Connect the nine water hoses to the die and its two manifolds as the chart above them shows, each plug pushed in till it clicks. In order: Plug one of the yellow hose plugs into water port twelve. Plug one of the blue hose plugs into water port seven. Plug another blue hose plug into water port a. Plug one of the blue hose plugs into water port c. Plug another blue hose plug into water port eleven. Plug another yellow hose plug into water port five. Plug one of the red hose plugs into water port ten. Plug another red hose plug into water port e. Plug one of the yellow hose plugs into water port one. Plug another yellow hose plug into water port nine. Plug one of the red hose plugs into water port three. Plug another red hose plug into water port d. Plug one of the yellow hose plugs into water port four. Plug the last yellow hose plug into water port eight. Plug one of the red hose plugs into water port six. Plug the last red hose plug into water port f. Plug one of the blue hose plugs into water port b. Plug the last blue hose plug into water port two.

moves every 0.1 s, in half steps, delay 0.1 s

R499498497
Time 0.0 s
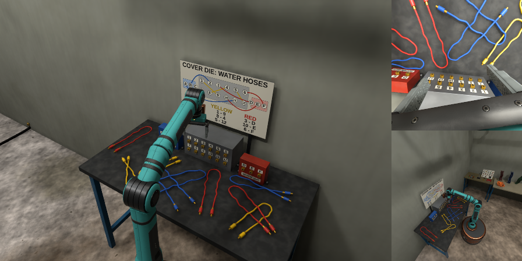C535 R497729565501600499402501521110

B502504500
B508515500
B516530500
B523541500
B525546500
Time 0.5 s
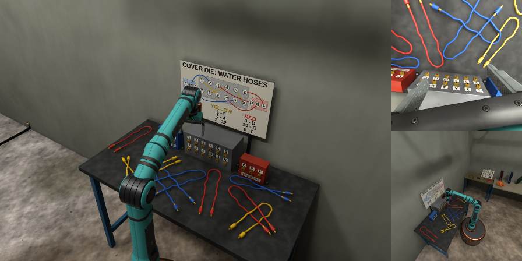C535 R490729571501600499402501521110

B524545500
B521538500
B515526501
B506512501
hold
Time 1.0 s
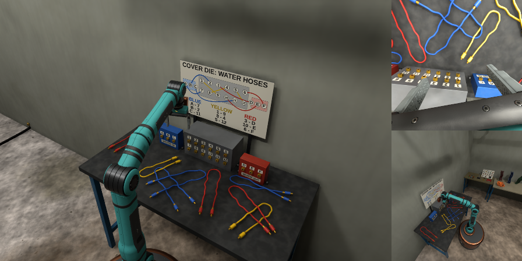C535 R473729586501600499402501521110

hold
hold
hold
hold
hold
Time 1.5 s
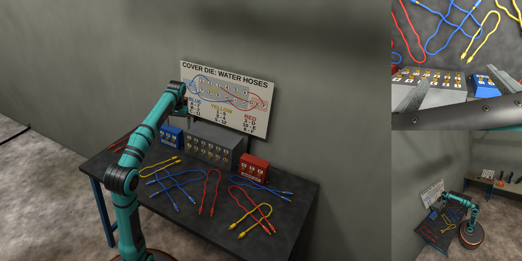C535 R473729586501600499402501521110

R494518505508508498460
R489544516518518495460
R479578527530532492460
R475602536539542486462
R472620541545548480500
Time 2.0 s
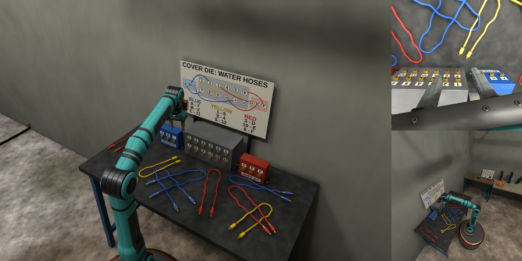C535 R471737589504599509406501533045

R472628544549552475500
R472630544549552471500
R471628543547552467500
R472620541542552463500
R473612540539550464500
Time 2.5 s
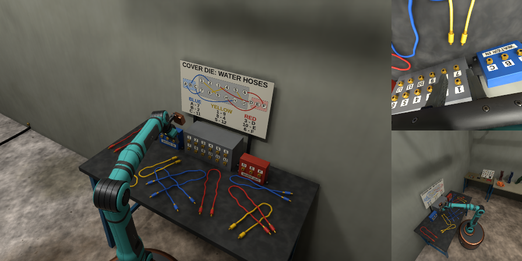C535 R466764598532588534425502567036

R475604536534542465500
R476598532526534469500
R484584520516524480500
R492566512510514490500
R499540502
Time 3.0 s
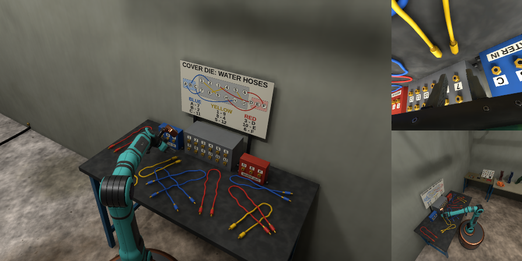C535 R462786605560571537447501585036

hold
R499504497
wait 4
R499496497
R501496496
hold
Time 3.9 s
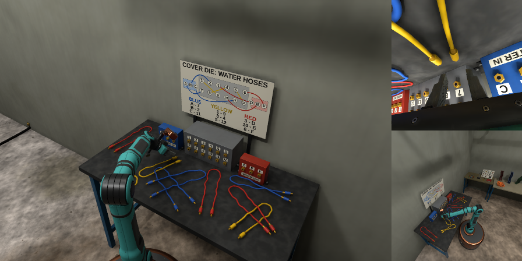C535 R462789605561570537448500585036

hold
hold
R502512501500502500503
R504526505500504500500
R504540508500504500496
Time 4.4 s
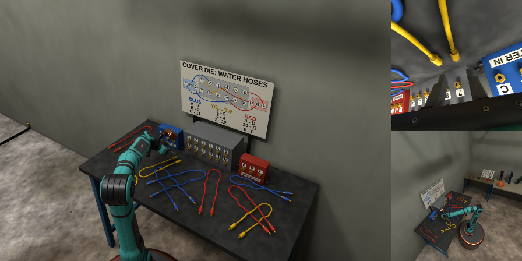C535 R462790605561570536448500586039

R504544508500504500500
R502542504
R502536501
R501530498
R499524497
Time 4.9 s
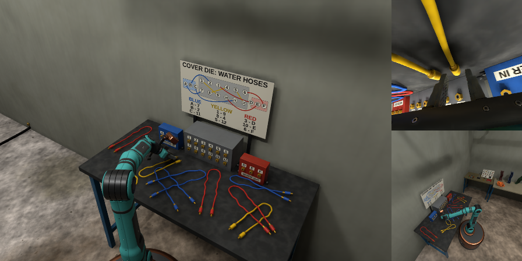C535 R463799607562570535450501587033

hold
R498506499
hold
R500500500500500500467
R501498498
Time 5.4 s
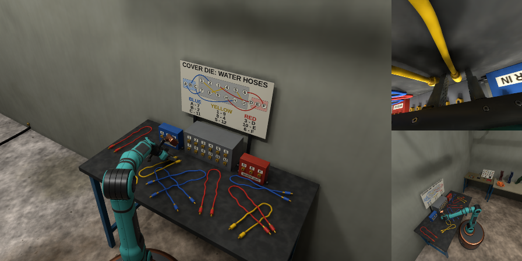C535 R463802607562570535450501587021

hold
hold
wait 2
R499478497
R498456496501500498500
R493420493502496497500
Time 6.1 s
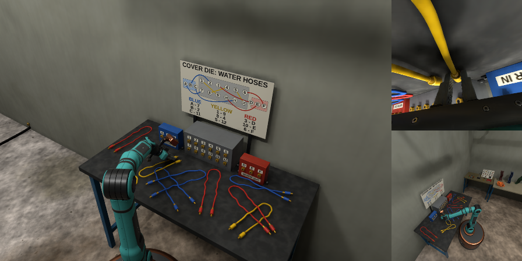C535 R463801607562570535450501587016

R487394491505492493500
R477372484507486490500
R471364478509482487500
R468358473510478485500
R469356471510476485500
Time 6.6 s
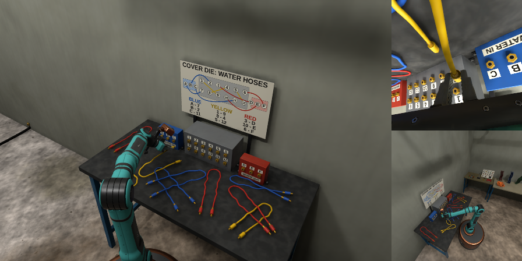C535 R459777604563565543443501582016

R470356470513476485500
R471358468513478485500
R474358467515478486500
R477358467515478486500
R478356468516478487500
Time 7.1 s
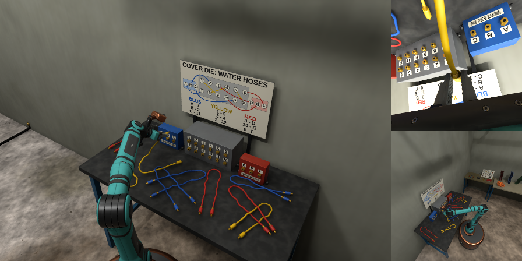C535 R453747598561553559430501572016

R478358468517478485500
R477356467516478487500
R474358467516478487500
R468356473515478489500
R461356478517478490500
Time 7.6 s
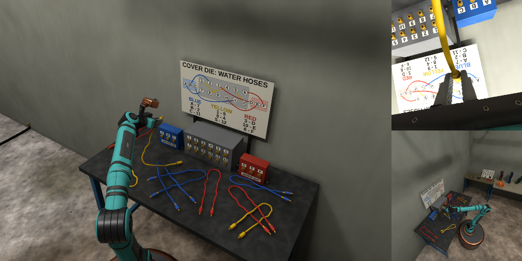C535 R447717592555540573420501560016

R455360484516478491500
R450364485516478491500
R446364487515480493500
R443366488515480493500
R456368479513480495500
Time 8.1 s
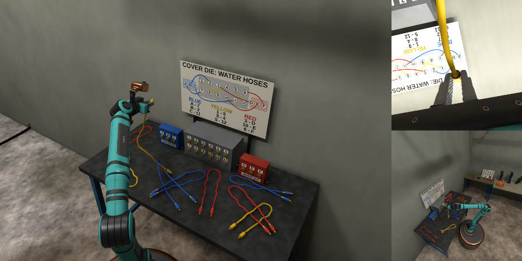C535 R437687589545528585412501547016

R478374468513480495500
R525398447512486496500
R565430430511492495500
R590464426
R596486430505502496500
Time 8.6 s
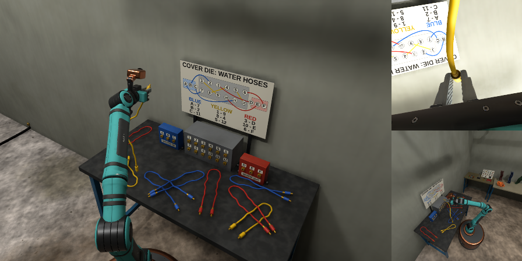C535 R440666580536519591407500537016

R594502438503504499500
R592510444503506499500
R588514446
R588516449501506498500
R586518452498506499500
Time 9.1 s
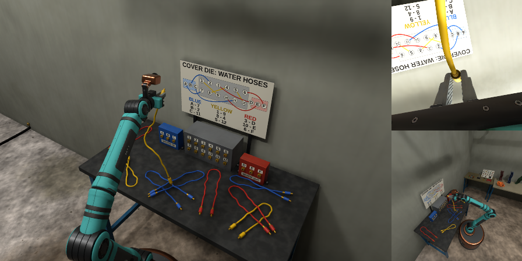C535 R461667566538516591408500538016

R586520452498508499500
R585520454
R588522454500506500500
R588522454500506500500
R591524453500508500500
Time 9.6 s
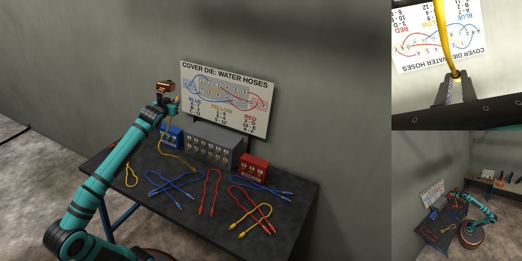C535 R479671556541516590409500542016

R593524450499508502500
R597526450499508502500
R602528447497508501500
R608532446498508499500
R613534442498508499500
